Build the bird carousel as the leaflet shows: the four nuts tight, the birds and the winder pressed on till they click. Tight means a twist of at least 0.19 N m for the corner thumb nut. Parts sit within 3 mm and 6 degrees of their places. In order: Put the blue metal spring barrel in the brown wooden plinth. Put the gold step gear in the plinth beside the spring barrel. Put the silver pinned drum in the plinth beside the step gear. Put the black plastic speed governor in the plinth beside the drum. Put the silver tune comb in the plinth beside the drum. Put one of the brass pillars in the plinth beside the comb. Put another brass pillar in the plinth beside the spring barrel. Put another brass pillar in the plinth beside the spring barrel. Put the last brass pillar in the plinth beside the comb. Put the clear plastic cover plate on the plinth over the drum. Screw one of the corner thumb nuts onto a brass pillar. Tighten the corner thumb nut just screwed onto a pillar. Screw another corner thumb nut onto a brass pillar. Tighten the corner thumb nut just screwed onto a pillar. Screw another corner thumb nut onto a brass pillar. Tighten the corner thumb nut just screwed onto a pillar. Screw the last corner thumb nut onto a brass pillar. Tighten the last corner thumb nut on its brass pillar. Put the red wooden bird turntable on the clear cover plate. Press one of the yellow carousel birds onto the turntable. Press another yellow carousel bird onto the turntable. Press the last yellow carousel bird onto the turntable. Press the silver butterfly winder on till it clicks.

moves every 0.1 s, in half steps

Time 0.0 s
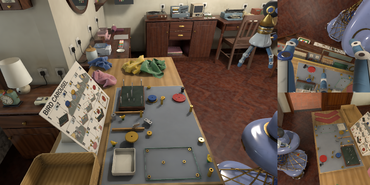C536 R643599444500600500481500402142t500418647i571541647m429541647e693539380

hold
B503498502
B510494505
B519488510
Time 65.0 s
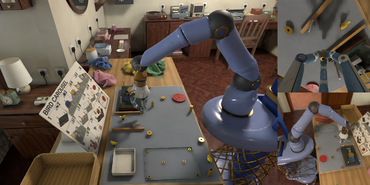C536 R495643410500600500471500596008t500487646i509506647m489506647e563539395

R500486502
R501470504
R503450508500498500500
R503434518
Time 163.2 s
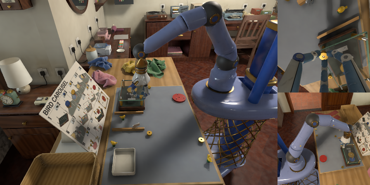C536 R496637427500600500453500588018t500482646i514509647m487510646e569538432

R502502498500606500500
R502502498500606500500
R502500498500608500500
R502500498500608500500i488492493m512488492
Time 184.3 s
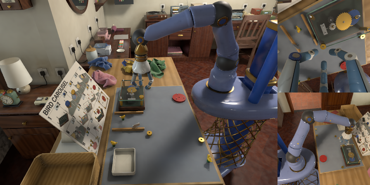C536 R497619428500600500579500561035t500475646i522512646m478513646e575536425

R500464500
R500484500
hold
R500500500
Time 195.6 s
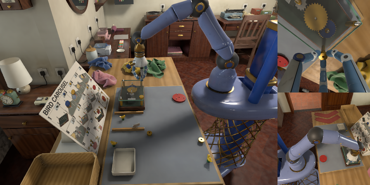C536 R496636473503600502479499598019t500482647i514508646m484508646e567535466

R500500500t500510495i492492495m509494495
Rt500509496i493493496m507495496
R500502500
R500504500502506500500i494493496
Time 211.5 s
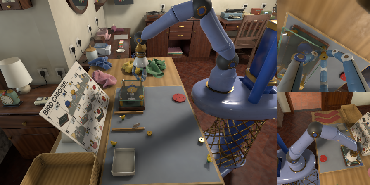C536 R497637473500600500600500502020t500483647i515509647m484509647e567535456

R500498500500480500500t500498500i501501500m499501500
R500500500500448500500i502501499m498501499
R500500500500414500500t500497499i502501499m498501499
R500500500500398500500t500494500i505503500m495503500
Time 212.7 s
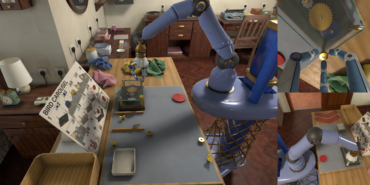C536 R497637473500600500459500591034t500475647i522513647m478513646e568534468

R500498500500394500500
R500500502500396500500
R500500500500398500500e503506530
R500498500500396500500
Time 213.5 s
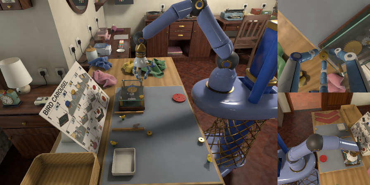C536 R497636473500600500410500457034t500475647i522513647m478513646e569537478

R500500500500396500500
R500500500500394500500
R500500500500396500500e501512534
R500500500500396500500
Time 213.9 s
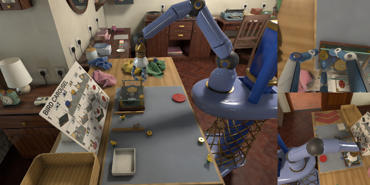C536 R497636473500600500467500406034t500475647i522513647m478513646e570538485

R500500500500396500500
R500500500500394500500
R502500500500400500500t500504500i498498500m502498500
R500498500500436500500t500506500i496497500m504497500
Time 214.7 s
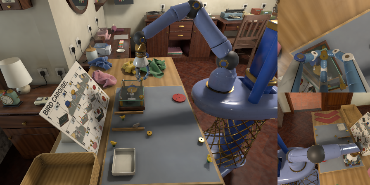C536 R497636473500600500553500415022t500483647i517510647m483510647e570542492

Rt500503499i497498499m503498499
Rt500504498i496497498m504498498
Rt500501499i499499499m501499499
Rt500499500i501501500m499501500
Rt500498500i502501500m498501500
Rt500498500i502501500m498501500
Ri502501500m498501500
R500498500t500498500i500501500m500501500
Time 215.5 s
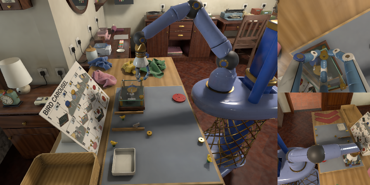C536 R497636473500600500553500415025t500481648i519511647m481511647e570542492

R500488500i499499500m501499500
R500480500t500497500i500500499m500500499
R500478500t500497499i501500499m499500500
R500478500t500499499
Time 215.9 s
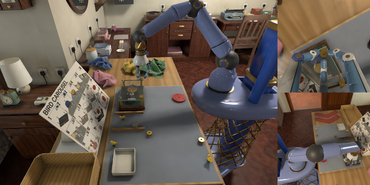C536 R497633473500600500553500415027t500478647i518511647m482511646e571541491

R500482502t500494499i506503500m494503500
R500484502
hold
hold
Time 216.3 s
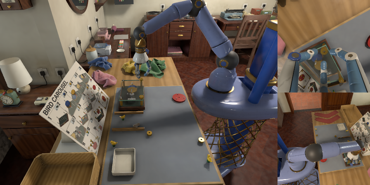C536 R497630473500600500553500415038t500472646i523513647m476513646e572540490

hold
hold
hold
R500500500500488500500
R500498500500476500500
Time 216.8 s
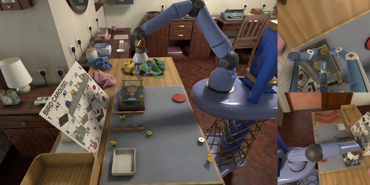C536 R497630473500600500558500418040t500472646i524514647m476514646e572540491

R500498500500472500500t500503499i495497498m505498498
R502500500500470500500t500501500i499500500m501500500
R502500500500468500500t500503499i496498499m504498499
R502500498500468500500t500500501i501501501m499500501
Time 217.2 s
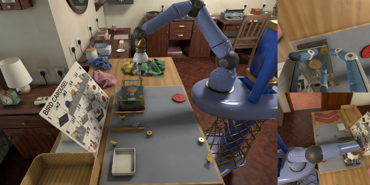C536 R497630473500600500575500434034t500474646i521512646m478513646e572541492

R500500500500470500500t500502500i498499500m502499500
R500500500500470500500t500500501i501501501m499501501e501510516
R502500500500470500500
R502502500500474500500
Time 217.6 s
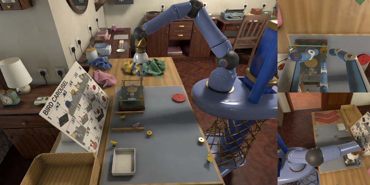C536 R497630473500600500588500452035t500474647i522513647m478513646e572543495

R500508498500486500500m499500500
R500516498
R500520500
R500522500
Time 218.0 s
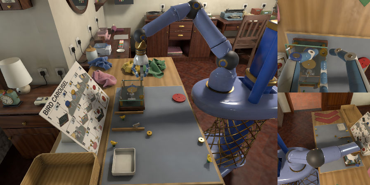C536 R497633473500600500590500456035t500474647i522513647m477513646e571544496

R502520500
R500518500
R500510500
hold
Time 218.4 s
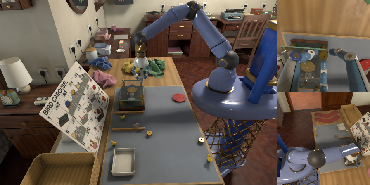C536 R497636472500600500590500456035t500474647i522513647m477513646e570545496

hold
Rt500503500i497498500m502499500
Rt500505500i496497500m507496500
Rt500505500i495497500m509495500
Rt500505500i495497500m504498500
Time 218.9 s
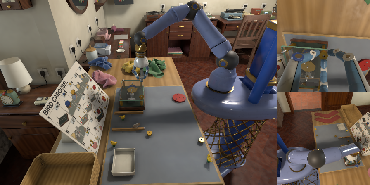C536 R497636472500600500590500456024t500479647i518510647m484509647e570545496

Rt500505500i495497500m504498500
Rt500504498i496497498m504498498
Rt500510495i489493493m512493493
Rt500515492i482490489m518489489
Rt500514493i483491490m517490490
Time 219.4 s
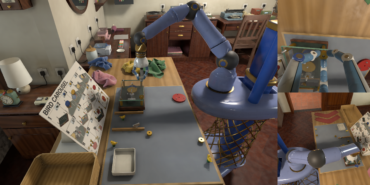C536 R497637472500600500590500456019t500481646i515509646m486508645e570545496

Rt500515492i481489488m518490489
Rt500515493i482489489
Ri481489489
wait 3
R500498502500544500500
R500498502500588500500
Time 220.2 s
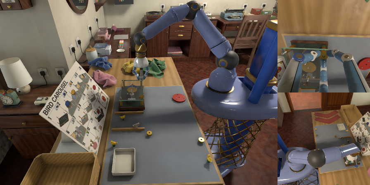C536 R497637472500600500583500445018t500482646i515509646m486507645e570544495

R502498502500604500500t500516492i481488487m520490488
R502498502500606500500t500518490i478487485m522489486
R502498502500606500500t500520489i476485483m525488484
R502498502500606500500t500521488i475485482m526487482
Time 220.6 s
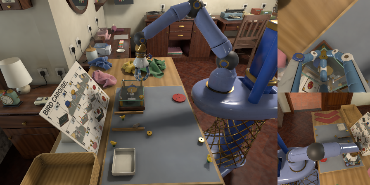C536 R497637473500600500520500402017t500482646i514509645m486507645e570540488

R502496502500606500500i475484482
R502496502500604500500e500490478
R504498499500604500500
R504496499498604500500
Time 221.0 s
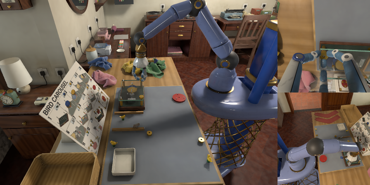C536 R497637473499600500444500417017t500483645i515509645m486507645e570538483

R504496499500606498500
R502498500500606498500
R502498500500604500500
R502496500500606500500
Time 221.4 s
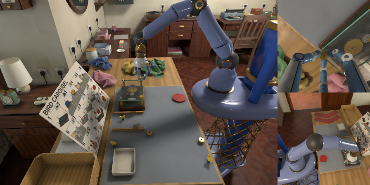C536 R497637473500600500402500482017t500483645i515509646m486507645e569536476

R502498498500606500500
R502498498500604500500
R502498498500604500500
R502498498500606500500e499496482
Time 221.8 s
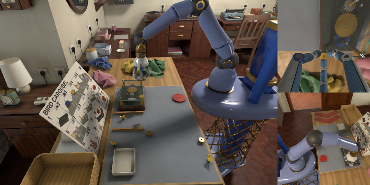C536 R497637473500600500418500558017t500483645i515509646m486507645e569535471

R502498498500606500500
R500498500500606500500
R500498498500606500500t500520489i474483481m527488482
R500498498500604500500
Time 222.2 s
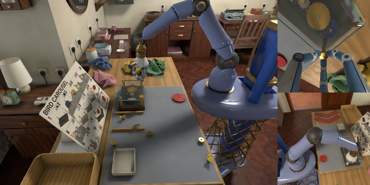C536 R497637473500600500485500599017t500483645i515509646m487507645e568534466

R500498498500604500500
R498498498500606500500
R498498498500604500500
R498498500500596500500
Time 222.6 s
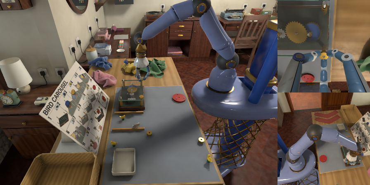C536 R498637473500600499560500580017t500483645i515508646m487508645e567534461

R498498500500560500500
R498496500500522500500
hold
hold
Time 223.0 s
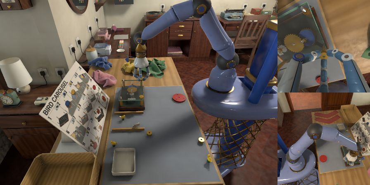C536 R498637473500600499579500561017t500483645i515508646m487508645e567535459

R500498500500496502500t500515493i479488487m520490488
R500498500500494502500t500505498i492495497m507496497
R500498502500488500500t500499500i501500500m499500500
R498498500500478500500t500499500i501500500m499501500
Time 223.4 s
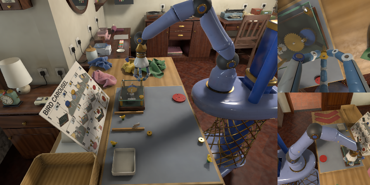C536 R498637473500600500576501564020t500482646i516509646m485508646e567534459

R498500500500444500500t500499499i502500499m499501499e503500518
R500500500500408500500t500498499i502500499m499502499
R500500502500392500500t500497500i503501500m499503500
R500500500500392500500i503501500m499502500
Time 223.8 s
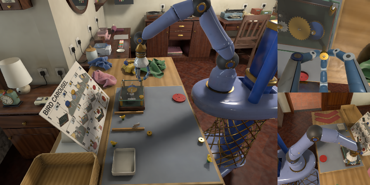C536 R497637473500600500527500596025t500479645i519510646m483510645e568534464

R500500500500392500500i502502500m497502500
R500500500500390500500t500498500m497501500
R500500500500390500500t500498501
R502500500500390500500t500498501i501501501m498501501e505502530
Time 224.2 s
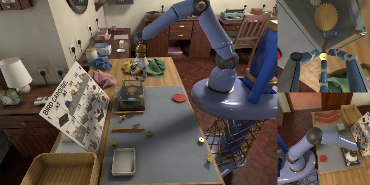C536 R497637473500600500447500585030t500477646i521512646m481512646e568535468

R500500500500392500500t500498501m498501501
R500498502500390500500
R500498500500390500500
R500500500500390500500
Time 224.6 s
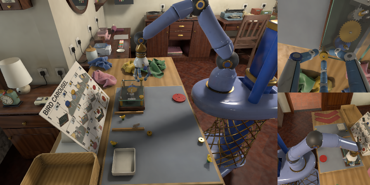C536 R497637473500600500402500519033t500476646i522513647m479513646e569535474

R500500500500390500500
R500500500500390500500
R500500500500390500500
R500500502500390500500e501512534
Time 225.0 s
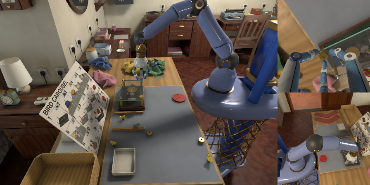C536 R497637473500600500420500440033t500476646i522513647m479513646e570537479

R500500500500390500500
R500500500500390500500
R500500500500390500500
R500500500500390500500
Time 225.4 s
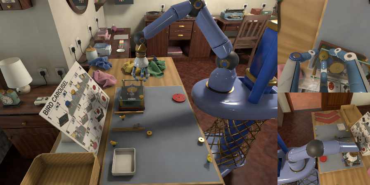C536 R497637473500600500491500400033t500476646i522513647m479513646e570539486

R500498500500392500500
R502500500500398500500t500502500i497498500m502498500e499516533
R502500500500434500500t500505500i495497500m504497500
R500500500500474500500
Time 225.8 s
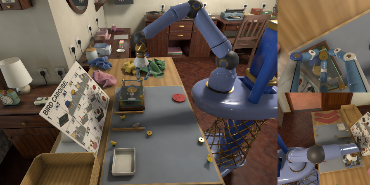C536 R497637473500600499556500417029t500477646i520511647m480511647e570542492

R500500498t500505500i495497500m504498500
Rt500505500i495497500m504498500
Rt500499500i495497500m504498500
Rt500499500i499499500m502499500
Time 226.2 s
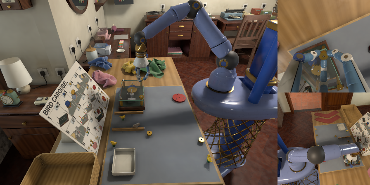C536 R497637473500600500559500419021t500480647i515509648m484509647e570542492

R500500500500506500500t500506497i494496496m505497497
R500500500500544500500t500511496i489494494m510495495
R500500500500586500500t500514494i485492491m513492492
R500500498500604500500t500512495
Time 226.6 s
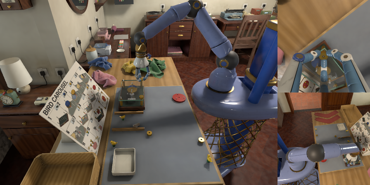C536 R497637473500600500530500404019t500482646i515507647m485509646e570541489

R500500500500608500500
R500498500500608500500
R500498500500608500500i485494492m512491493e498492476
R500500500500606500500
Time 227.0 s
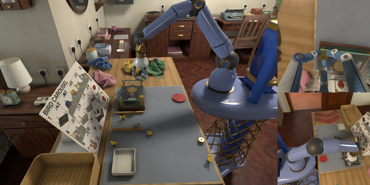C536 R497637473500600500451500413018t500482646i515507646m485509646e570538483

R500500500500606500500
R500498500500608500500
R500498500500608500500
R500498500500608500500
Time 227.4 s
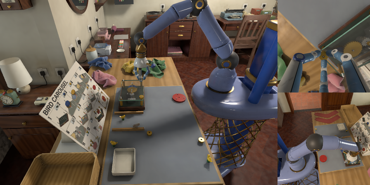C536 R497637473500600500403500476018t500482646i514507646m485509646e569536477

R500498500500608500500i485495493m512490493
R502500500500606500500
R502500500500606500500
R502498500500606500500
